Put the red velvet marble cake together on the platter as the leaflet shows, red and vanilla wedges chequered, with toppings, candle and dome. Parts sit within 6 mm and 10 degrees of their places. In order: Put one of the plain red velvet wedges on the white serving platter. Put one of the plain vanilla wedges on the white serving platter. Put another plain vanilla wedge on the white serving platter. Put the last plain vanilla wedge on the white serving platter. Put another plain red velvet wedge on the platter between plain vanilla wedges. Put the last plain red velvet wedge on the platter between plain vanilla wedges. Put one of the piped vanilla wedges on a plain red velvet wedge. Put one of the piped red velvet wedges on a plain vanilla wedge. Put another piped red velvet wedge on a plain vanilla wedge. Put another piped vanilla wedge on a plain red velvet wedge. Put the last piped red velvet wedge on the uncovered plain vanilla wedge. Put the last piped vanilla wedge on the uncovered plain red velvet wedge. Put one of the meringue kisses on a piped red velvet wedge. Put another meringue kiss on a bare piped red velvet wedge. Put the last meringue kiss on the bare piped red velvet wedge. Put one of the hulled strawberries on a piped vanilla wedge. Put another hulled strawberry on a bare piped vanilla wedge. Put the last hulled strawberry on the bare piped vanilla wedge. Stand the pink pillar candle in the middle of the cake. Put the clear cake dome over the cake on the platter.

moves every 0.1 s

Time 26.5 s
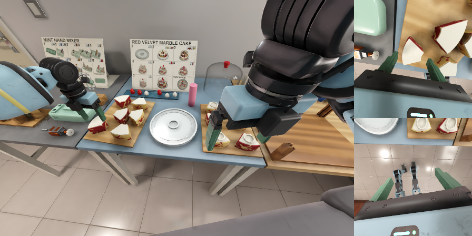C546 R531559284501600501599499514110e597539300 L407601339500600500599500487075e382547267

L499528501e500509499
L500521500
L500513500
L500506500
hold
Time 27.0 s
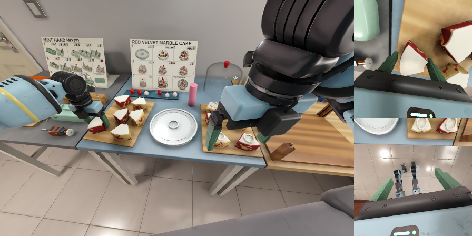C546 R532559284501600501599499514110e597539300 L407611339500600500599500487075e383550267

hold
hold
L500500500500500500479
hold
hold
hold
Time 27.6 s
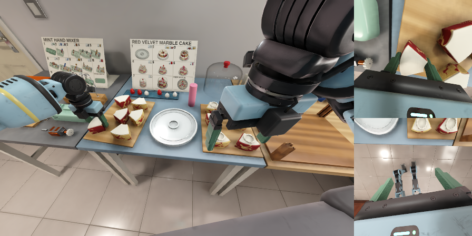C546 R531559284501600501599499514110e597539300 L407611339500600500599500487060e383550267

hold
L500500500500500500493
L502494500
L504483500
L513473500501497500500
L527468499500494500500
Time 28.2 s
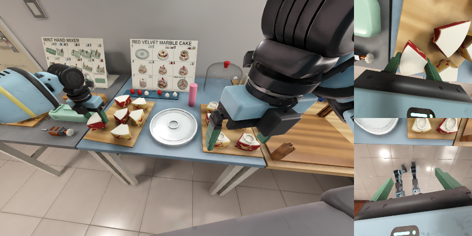C546 R532559284501600501599499514110e597539300 L411603339500600501600500490060e383548267

L541471499500492500500
L552480499500489500500e518489514
L557489499499487500500e523492516
L558494498499487500500e527495518
L560496498500488500500e530498519
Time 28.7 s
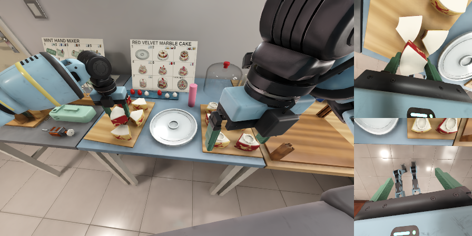C546 R531560284501600501599499514110e597540300 L440595339500600500599500512060e394544276

L559497498500488500500e532498518
L559498499500487499500e534499517
L559499499500487499500e540499518
L555501499500488500500e537500513
L546502499500490500500
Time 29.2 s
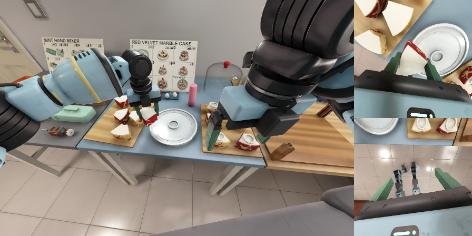C546 R531559284501600501599499514110e597539300 L471594338500600500594500534060e414542285

L533504499500493500500
L520502500500496500500
L510501500
L504500500500499499500
hold
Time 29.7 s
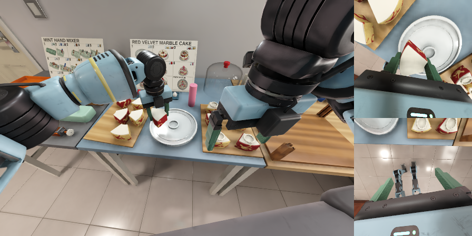C546 R531559284501600501599499514110e597539300 L479595338500600500592500540060e422543287

hold
hold
hold
L501509499
L503519498
L504525499
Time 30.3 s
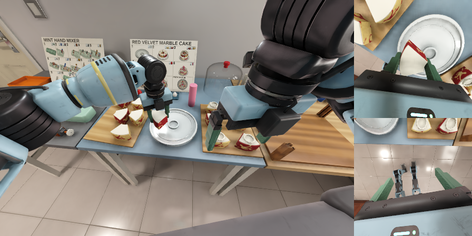C546 R531559284501600501599499514110e597539300 L480599338500600500592500540060e422546287

L503526501
L502523501
L502518501e501506499
L501511500
L501507500
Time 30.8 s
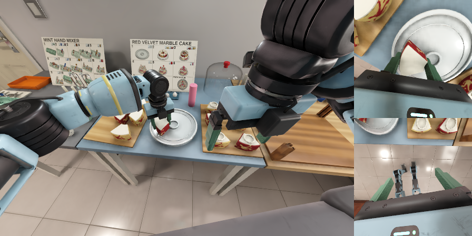C546 R531559284501600501599499514110e597539300 L481610338500600500592500540060e423551287

L500504500
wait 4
L500500500
hold
hold
hold
L500500500500500500516
hold
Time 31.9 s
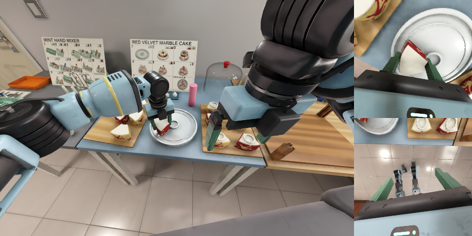C546 R531559284501600501599499514110e597539300 L481610338500600500592500540070e423551287

hold
hold
L500495500
L499483500
L495473499501497501500
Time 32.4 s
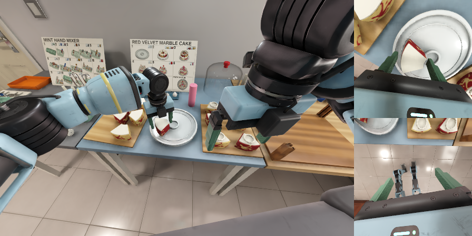C546 R531559284501600501599499514110e597539300 L480606338500600500591500540075e423550287

L487471497501491501500
L475476494500482500500
L458487491499471499500e461492489
L446495490500463500500e452495483
L440499488500459500500e451499479
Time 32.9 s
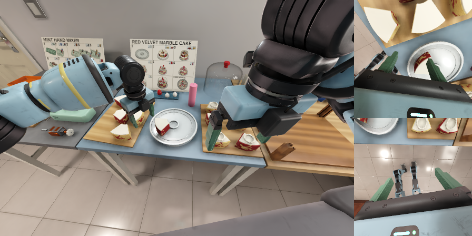C546 R532559284501600501599499514110e597540300 L460597334500600501562499579075e407544282

L442500488499459500500e454501476
L449500490499464500500e462501478
L461501492500472500500e472501482
L475499495500482500500
L486499497500490500500
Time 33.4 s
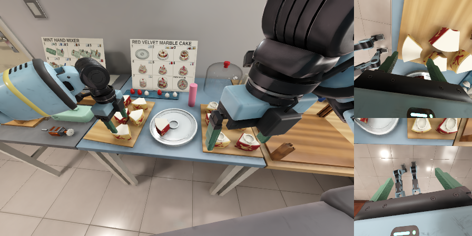C546 R531559284501600501599499514110e597539300 L439597329500600501513499599075e388544272

hold
hold
hold
hold
hold
L499511500
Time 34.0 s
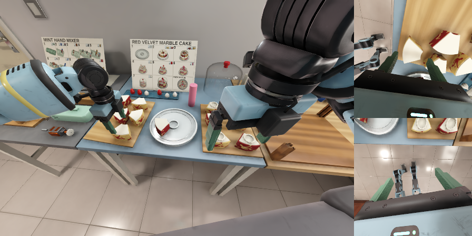C546 R532559284501600501599499514110e597539300 L438597329500600501512499599075e387544271

L499522499500499500500
L499528499
L500526500500500500500
L500520500
L500511500
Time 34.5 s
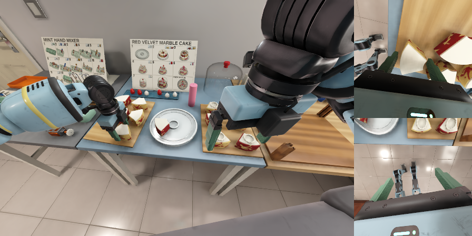C546 R532559284501600501599499514110e597539300 L438610329500600500511500599075e387551271

L500505500
hold
hold
hold
L500500500500500500479
hold
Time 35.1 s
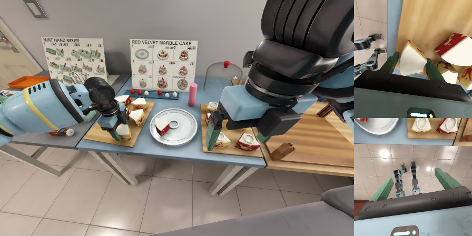C546 R531559284501600501599499514110e597539300 L438611329500600501511499599063e387552271

hold
hold
L502493500
L506480500500500500493e503488503
L518471500500500500504e509484508
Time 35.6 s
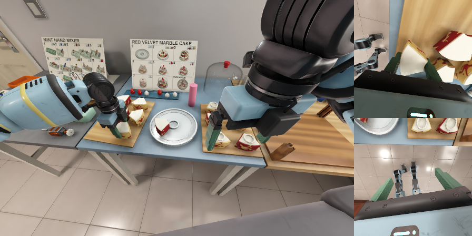C546 R531559284501600501599499514110e597540300 L440605329500600501511499599059e388550271

L536470499e520485515
L550476498499500500500e530488520
L559481498e539490523
L563489498500499500500e543494522
L565493498e547496520
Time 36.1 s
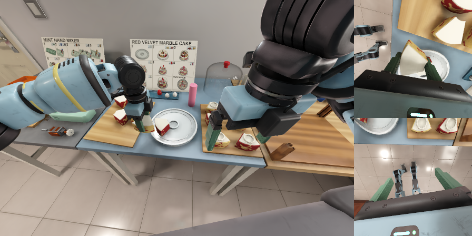C546 R531559284501600501599499514110e597539300 L469595328500600500510500599059e405543281

L561496498e547497517
L555499499e545499513
L541501499500499499500e534500508
L525500499
L512501499
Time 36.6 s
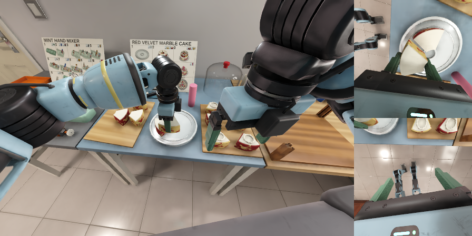C546 R531560284501600501599499514110e597540300 L492595327500600500510500600059e425543288

L504500500
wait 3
L500500500
hold
hold
L500506500
L500513500500501500500
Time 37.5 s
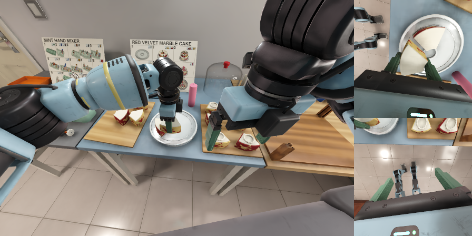C546 R531560284501600501599499514110e597540300 L492597327500600500510500600059e426544288

L500522501
L500527502
L501526504
L501522506
L500515505
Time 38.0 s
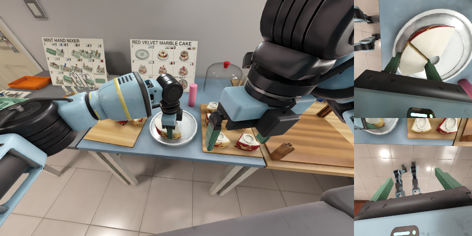C546 R531560284501600501599499514110e597540300 L492610329500600500511500599059e427551288

L500509502
L500504500
L500502500
hold
hold
hold
L500500500500500500500
hold
hold
hold
L500500500500500500516
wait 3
